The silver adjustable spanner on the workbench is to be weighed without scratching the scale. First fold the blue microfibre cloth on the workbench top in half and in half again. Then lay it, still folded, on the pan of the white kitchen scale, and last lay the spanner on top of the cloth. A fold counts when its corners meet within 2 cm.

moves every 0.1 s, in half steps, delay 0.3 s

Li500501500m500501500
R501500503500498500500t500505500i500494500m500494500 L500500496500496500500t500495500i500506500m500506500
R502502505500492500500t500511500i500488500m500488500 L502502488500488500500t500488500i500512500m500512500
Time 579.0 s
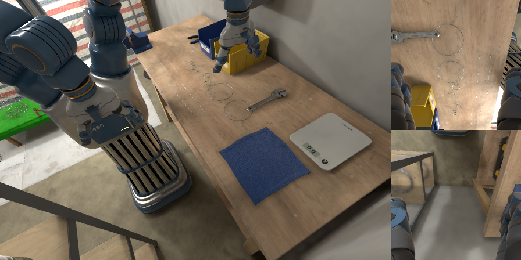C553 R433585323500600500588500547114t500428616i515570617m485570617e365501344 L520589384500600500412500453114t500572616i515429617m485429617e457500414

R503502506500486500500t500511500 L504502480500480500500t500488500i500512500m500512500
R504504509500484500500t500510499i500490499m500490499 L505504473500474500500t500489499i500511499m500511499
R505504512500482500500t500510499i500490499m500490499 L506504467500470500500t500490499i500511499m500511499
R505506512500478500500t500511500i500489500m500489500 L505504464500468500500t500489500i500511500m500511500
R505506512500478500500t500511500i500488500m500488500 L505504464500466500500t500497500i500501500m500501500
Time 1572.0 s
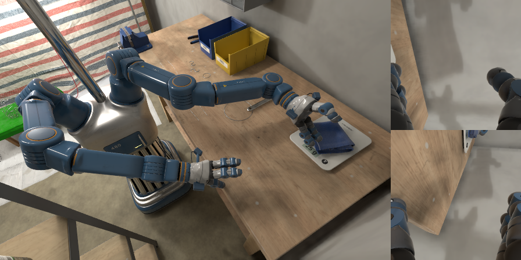C553 R504638306595532496532405499114t500429616i515571617m485570617e380595318 L578621334554505416507400498101t500549616i515426615m485424614e473608373

L501502498476482519500
L501502498476480519500
L501502498476480519500
L501502498475480518500
L503502499475480518500
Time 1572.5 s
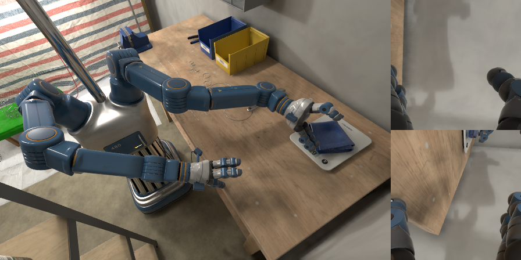C553 R504638306595532496532405499114t500429616i515571617m485570617e380595318 L579622333567498426521405521103t500549616i515423614m485424614e467606367

L503502499476480519500
L502502496476482519500
L501502498475482518500
L501502498476480519500
L501502498476480519500
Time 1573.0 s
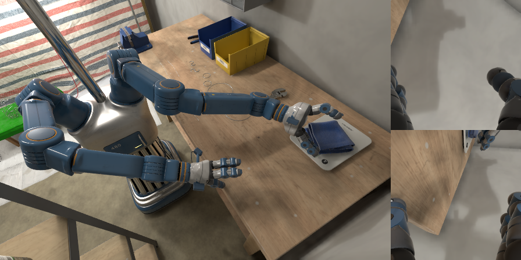C553 R504638306595532496532405499114t500429616i515571617m485570617e380595318 L579623332580495440531418547103t500549616i515423614m485424614e463602363

L502502496475480518500
L503502499476480519500
L501502498476482519500
L501500498474482520500
L501500498474480520500
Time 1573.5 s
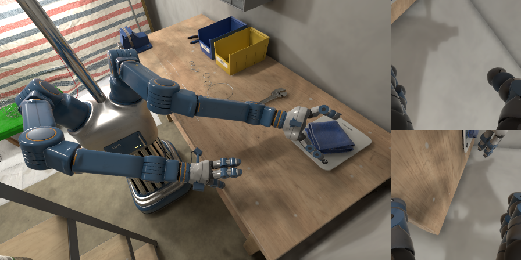C553 R504638306595532496532405499114t500429616i515571617m485570617e380595318 L580624331590498456533437571103t500549616i515423614m485424614e459597360

L502502496476480519500
L502502496476482519500
L503502499476482519500
L502500501476480519500
L501502498476480519500
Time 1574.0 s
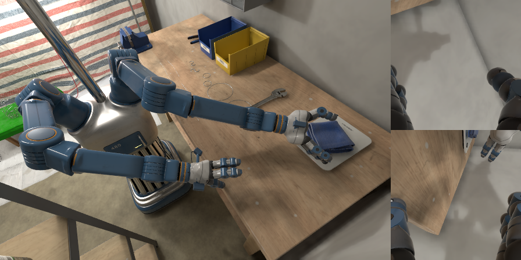C553 R504638306595532496532405499114t500429616i515571617m485570617e380595318 L581625331596507472528463588103t500549616i515423614m485424614e457595359

L503502499476480519500
L503504499475480518500
L501510498475482516500
L502522496482482513500
L504534502488482510500
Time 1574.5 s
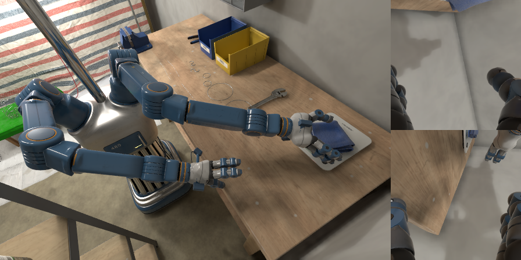C553 R504638306595532496532405499114t500429616i515571617m485570617e380595318 L582626331597520487515488598103t500549616i515423614m485424614e455603357

L503544504493486505500
L503542504497490501500
L503540504500492500500
L503534504500494500500
L501518503500496500500
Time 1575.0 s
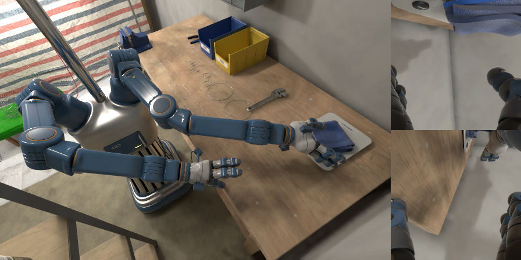C553 R504638306595532496532405499114t500429616i515571617m485570617e380595318 L582635330596527499502500600103t500549616i515423614m485424614e458618360

hold
hold
L500498500
hold
hold
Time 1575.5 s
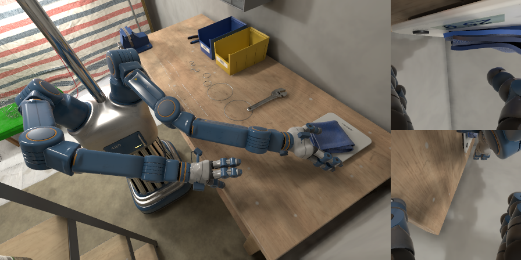C553 R504638306595532496532405499114t500429616i515571617m485570617e380595318 L582640331596527502498500600103t500549616i515423614m485424614e460621363

L499496502500506500500
L496496503500514500500
L495498504500516500500
L497498510500514500500
L499498511500516500500
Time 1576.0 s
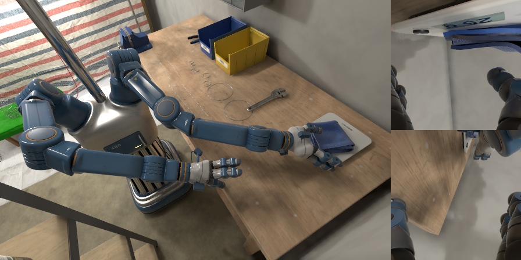C553 R504638306595532496532405499114t500429616i515571617m485570617e380595318 L582640331596527497503500600103t500549616i515423614m485424614e458620361

L499504515500514500500
L493504505500516500500e528398524
L490502497500518500500e531414535
L490498493500518500500e535430541
L492498498499520502500e535442545
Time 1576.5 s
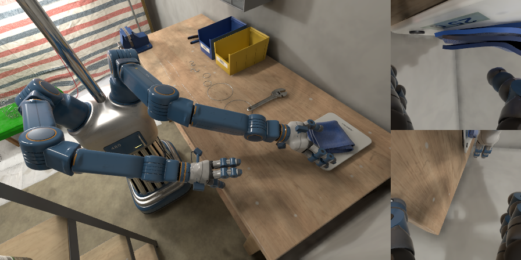C553 R504638306595532496532405499114t500429616i515571617m485570617e380595318 L582640334595526484517499599103t500549616i515423614m485424614e460599361

L493498501499524502500
L495500504499520502500
L497500505499516502500
hold
L499500502500504500500
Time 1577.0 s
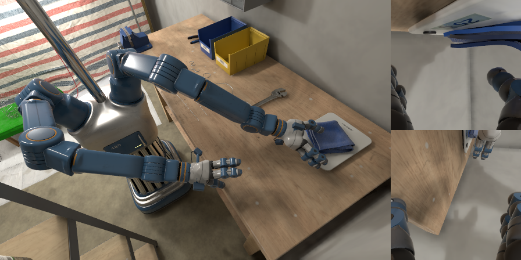C553 R504638306595532496532405499114t500429616i515571617m485570617e380595318 L580639333590526466535500594103t500549616i515423614m485423614e468584372

hold
hold
L498504504499498497500
L497508505497498496500
hold
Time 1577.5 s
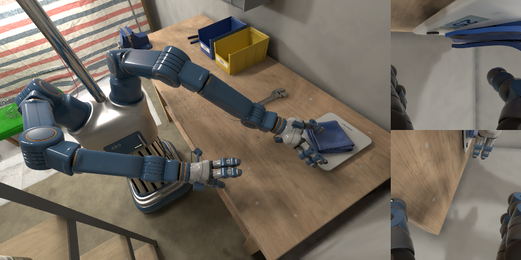C553 R504638306595532496532405499114t500429616i515571617m485570617e380595318 L579640333589526462540500592103t500549616i515423614m485423614e470583374

hold
hold
hold
L499478502500498500500
L499452502
L498432504504496500500
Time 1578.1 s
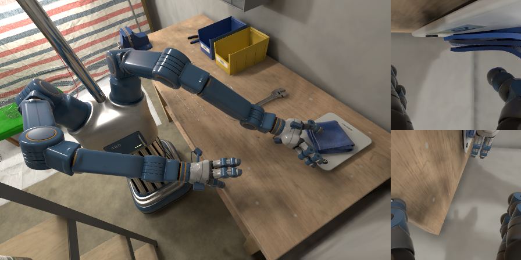C553 R504638306595532496532405499114t500429616i515571617m485570617e380595318 L579641333589525462539500592103t500549616i515423614m485423614e470584373

L499430506511496501500
L503446506519496499500
L508468506528496494500
L509484505533498493500
L506492505536500492500
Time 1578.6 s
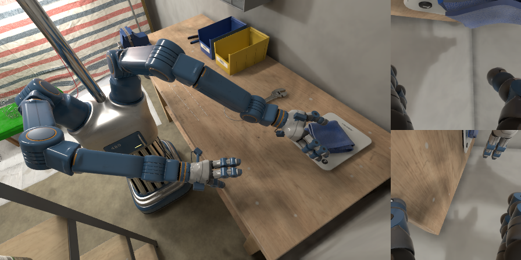C553 R504638306595532496532405499114t500429616i515571617m485570617e380595318 L579627334590527466536495593103t500549616i515423614m485423614e465574373

L506492505536500492500
L506494505534498491500
L508494506534498491500
L508494506534500491500
L508494506534500491500
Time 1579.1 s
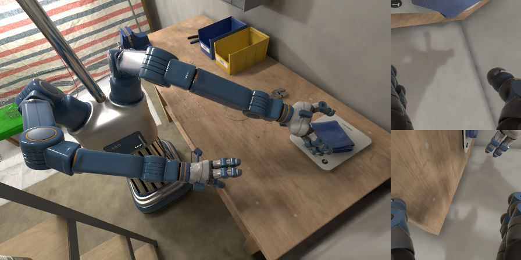C553 R504638306595532496532405499114t500429616i515571617m485570617e380595318 L581623336593529476534463587103t500549616i515423614m485423614e461580366

L506496505536498492500
L506494505536498492500
L508494506534500491500
L508494506534500491500
L508494506534500491500
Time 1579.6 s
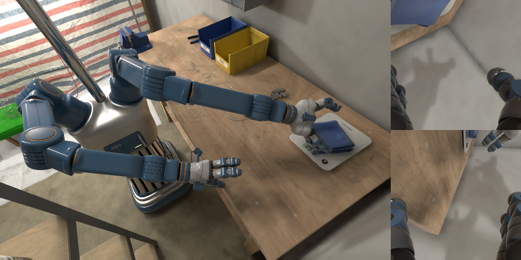C553 R504638306595532496532405499114t500429616i515571617m485570617e380595318 L583622337595528487529434569103t500549616i515423614m485423614e458589361

L506494505536498492500
L506496505536498492500
L508496506534500491500
L507494508534500491500
L508494506534500491500
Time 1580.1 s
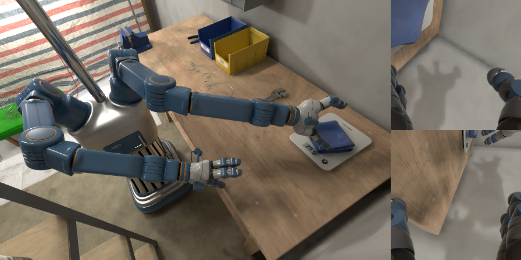C553 R504638306595532496532405499114t500429616i515571617m485570617e380595318 L586620338597523496523413543103t500549616i515423614m485423614e459597360

L508496506534500491500
L508504506531498492500
L510512507527496492500
L510520503518496491500
L510526503511496492500
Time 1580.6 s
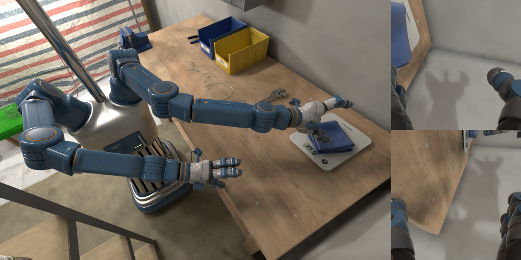C553 R504638306595532496532405499114t500429616i515571617m485570617e380595318 L588620340599516502515402513103t500549616i515423614m485423614e461605361

L508528502505496494500
L507526504
L505524503499498497500
L504520502499496497500
L502512501
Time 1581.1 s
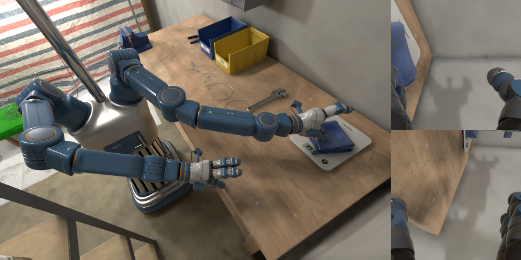C553 R504638306595532496532405499114t500429616i515571617m485570617e380595318 L590626340599509508509400500103t500549616i515423614m485423614e466614366

L502504501
hold
hold
L502500501501508498500
L502500505501518498500
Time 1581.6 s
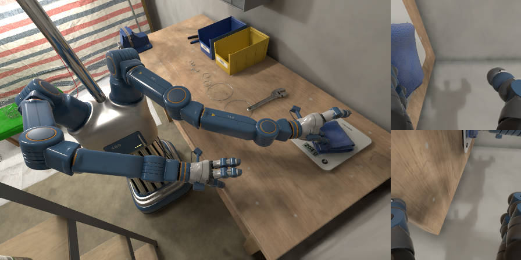C553 R504638306595532496532405499114t500429616i515571617m485570617e380595318 L591630341599507510507400501103t500549616i515424614m485424614e468616369

L501500507500526500500
L500500509500530500500
L502500510500534500500
L502500510500536500500e497514501
L501500512499538497500e509510509
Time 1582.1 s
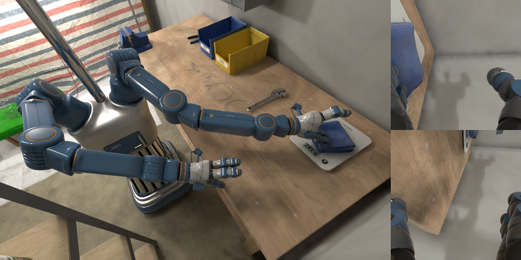C553 R504638306595532496532405499114t500429616i515571617m485570617e380595318 L592630342600507495507400500102t500549616i515424614m485424614e463618364

L501500512499538497500e516510517
L502498510500536500500e523510526
L502500510500536500500e531508532
L502500510500538500500e533504540
L502500510500538500500
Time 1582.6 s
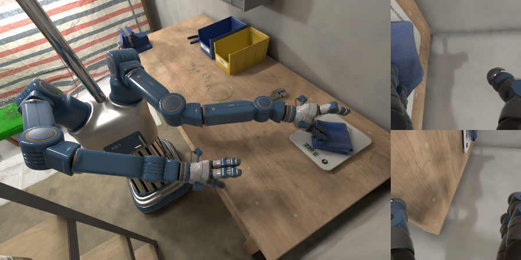C553 R504638306595532496532405499114t500429616i515571617m485570617e380595318 L592630344592506462506400498102t500549616i515424614m485424614e465621367

L502500510500538500500
L500500509500538500500
L502500510500534500500
L502500510501530498500
L501500507501524498500
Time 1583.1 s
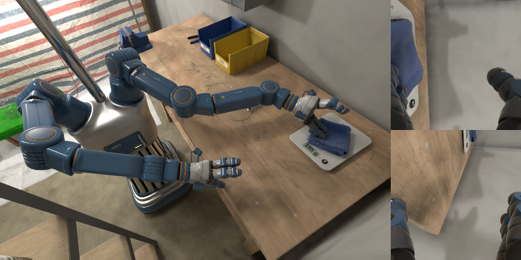C553 R504638306595532496532405499114t500429616i515571617m485570617e380595318 L592630347574507433505400496102t500549616i515424614m485425615e476621380

L500500504500518500500
L499500502500510500500
hold
hold
L499492502502500501500
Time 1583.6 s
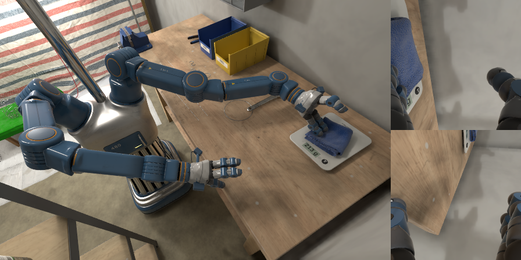C553 R504638306595532496532405499114t500429616i515571617m485570617e380595318 L592630348557506418504400495102t500549616i515424614m485425615e484619395

L499482502
L497476501501498503500
L498474499501494503500
L499474497502488501500
L501474494502480501500
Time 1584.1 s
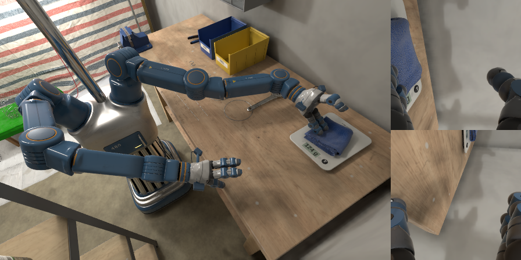C553 R504638306595532496532405499114t500429616i515571617m485570617e380595318 L592628348557507418504400494102t500549616i515424614m485424614e484618393

L499472493502476501500
L499472493502476501500
L500476496502480501500
L500484496501486503500
L499492497
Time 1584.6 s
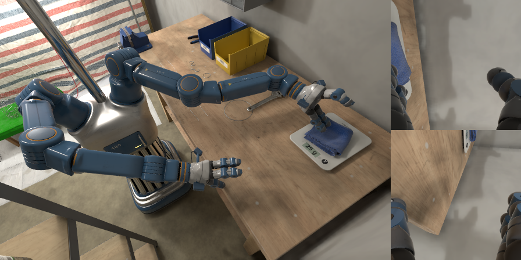C553 R504638306595532496532405499114t500429616i515571617m485570617e380595318 L592621347569509428507400493103t500549616i515424614m485424614e477616379

L500496500500496500500
hold
hold
L498500487504496497500
L496500473506490492500
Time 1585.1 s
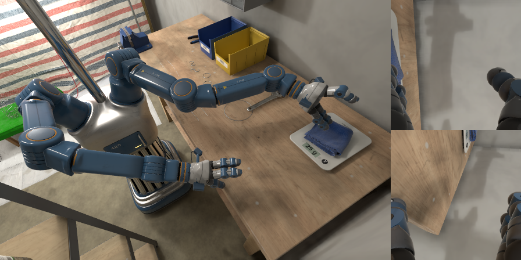C553 R504638306595532496532405499114t500429616i515571617m485570617e380595318 L592618346575511435508401493103t500549616i515424614m485424614e474615376

L495502459508486489500e476516474
L495502454510482489500
L493506453510482489500
L493506458508484489500
L496516469509486491500
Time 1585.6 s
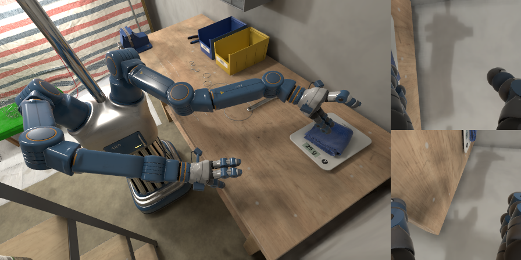C553 R504638306595532496532405499114t500429616i515571617m485570617e380595318 L591618339581509442503401488103t500549616i515424614m485424614e470617370

L498520478507490495500
L500520487505492496500
L498518490504494497500
L499510497
L498502499
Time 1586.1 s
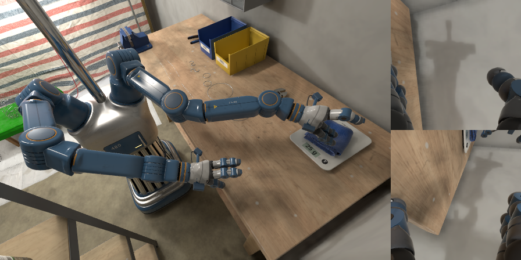C553 R504638306595532496532405499114t500429616i515571617m485570617e380595318 L590622330588507453498402481103t500549616i515424614m485424614e466620367

hold
hold
L502506496
L505512496
L505512496
L502510496
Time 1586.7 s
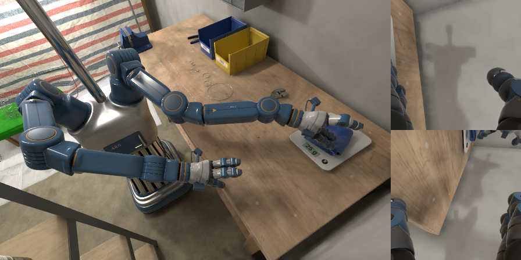C553 R504638306595532496532405499114t500429616i515571617m485570617e380595318 L590624329589507455497402479103t500549616i515424614m485424614e466621368

L502506496
L502506496e503494504
hold
L501500498
hold
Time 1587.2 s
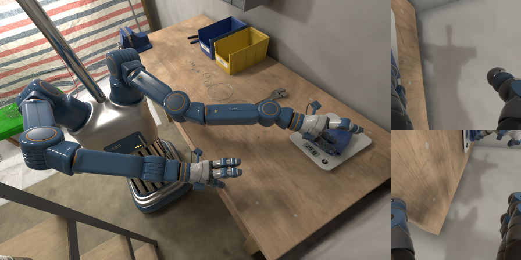C553 R504638306595532496532405499114t500429616i515571617m485570617e380595318 L591627328589507455497402479103t500549616i515424614m485424614e468621370

hold
hold
hold
L500502500501500498500
L502506501
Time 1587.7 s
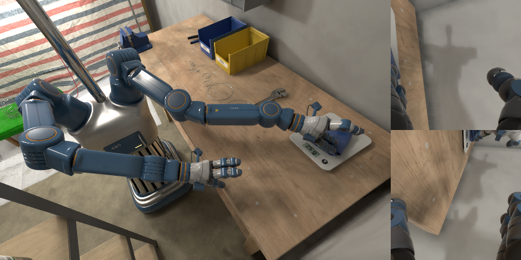C553 R504638306595532496532405499114t500429616i515571617m485570617e380595318 L592628328589507455497402479103t500549616i515424614m485424614e468621370

L501506503
L501504503
hold
hold
hold
L503498499
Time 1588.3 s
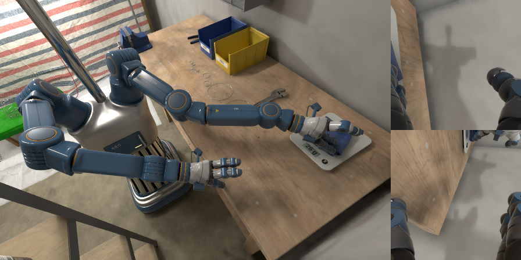C553 R504638306595532496532405499114t500429616i515571617m485570617e380595318 L592629328589507455496402479103t500549616i515424614m485424614e469622371

L504498497499500502500
L504500497
L503500495
L505500496
L502500496
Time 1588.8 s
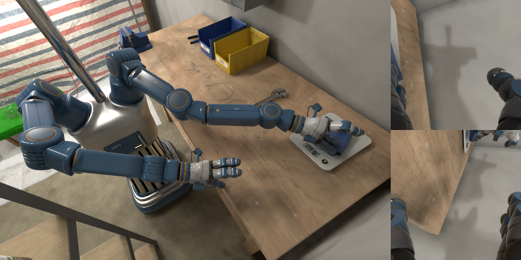C553 R504638306595532496532405499114t500429616i515571617m485570617e380595318 L593629327589507455497402479103t500549616i515424614m485424614e470621372

L502500496
L502498496
L503498499
hold
hold
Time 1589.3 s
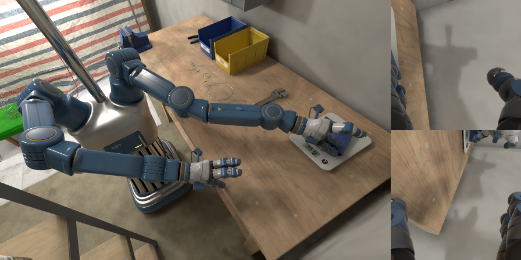C553 R504638306595532496532405499114t500429616i515571617m485570617e380595318 L594629326589507455497402479103t500549616i515424614m485424614e472620374

hold
L497490501
L498480504
L497474505497498501500
L497474510495494502500
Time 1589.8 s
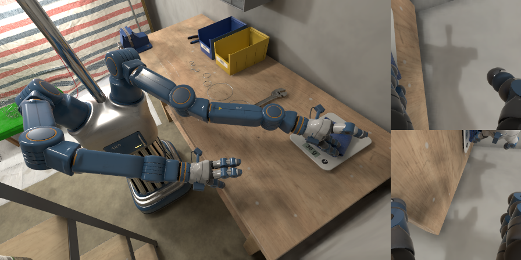C553 R504638306595532496532405499114t500429616i515571617m485570617e380595318 L594629326589507455497402479103t500549616i515423614m485424614e472620374

L497478519491488504500
L498482530487480507500
L497484537485476508500
L496486541482472509500
L496494538486468506500
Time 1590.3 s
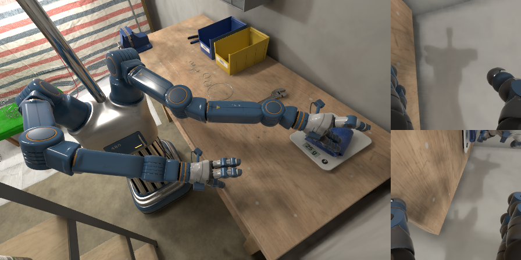C553 R504638306595532496532405499114t500429616i515571617m485570617e380595318 L593623329592507460501401484103t500549616i515423614m485424614e468615368

L493500535489466503500
L493506530495466502500
L493510526498466499500
L493514521499468497500
L494516520501472498500
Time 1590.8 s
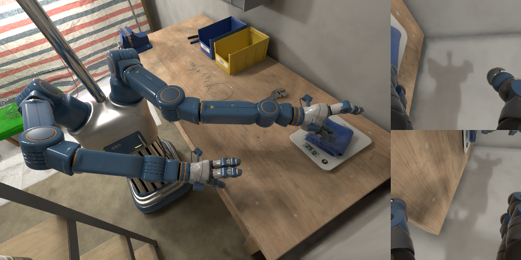C553 R504638306595532496532405499114t500429616i515571617m485570617e380595318 L592621339599508486508400499103t500549616i515423614m485424614e463611363

L499520515500480500500
L501524507500488500500
L503524504
L502520501
L501510503
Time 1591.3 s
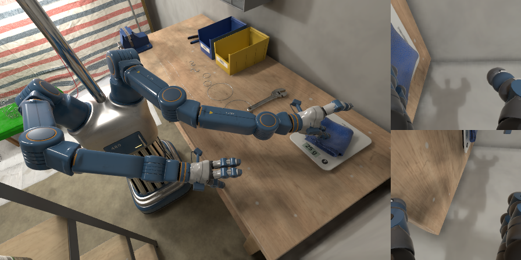C553 R504638306595532496532405499114t500429616i515571617m485570617e380595318 L591626344599507511507400501103t500549616i515423614m485424614e466614366

L499504502
hold
hold
L502500501500508500500
L504500502500516500500
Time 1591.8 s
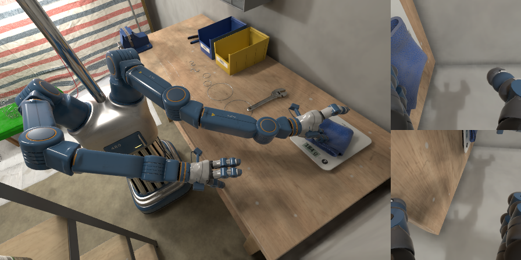C553 R504638306595532496532405499114t500429616i515571617m485570617e380595318 L591630344599507512507400501102t500549616i515424614m485424614e467615368

L503500504498524499500
L503500504498532499500
L503500504500536500500
L503500504500536500500
L501500503500536500500
